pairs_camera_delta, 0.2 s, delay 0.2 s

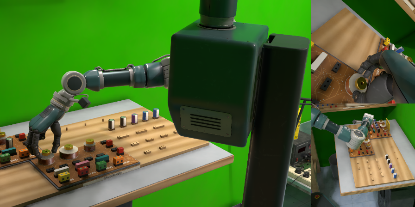R -327 143 1389, -4 93 37, -80 19 -57, 35, tips 15 22 125, 24 72 126, 6 72 125, -10 41 65, -21 40 59. Base. Camera 705, 4 -93 -36

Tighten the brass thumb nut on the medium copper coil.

position x=-1 y=-1 z=+0 rotation rx=+1.9 ry=-44.4 rz=-17.3 grip=+1 thumb thumb_x=+0 thumb_y=+0 thumb_z=+0 index index_x=+0 index_y=+0 index_z=+0 middle middle_x=+0 middle_y=+0 middle_z=+0 ring ring_x=+0 ring_y=-1 ring_z=+1 little little_x=+0 little_y=+0 little_z=+0 | base forward=+0 left=+0 turn_left=+0.0
